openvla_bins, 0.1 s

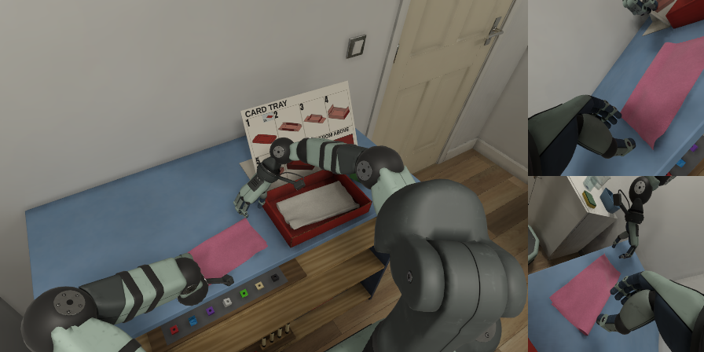R -32 96 1003, -7 64 77, -80 42 -42, 37, tips 13 15 105, 18 64 105, 3 64 105, -11 64 102. L -195 261 925, -7 59 80, 43 75 -51, 37, tips 13 -14 104, 18 -64 105, 3 -64 105, -11 -64 102. Base. Camera 911, 0 -71 -71

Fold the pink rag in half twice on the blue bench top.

128 128 128 128 128 128 118 128 128 128 128 128 128 128 128 128 128 128 128 124 125 123 126 135 136 117 128 128 128 128 128 128 128 128 128 128 128 128 128 128 128
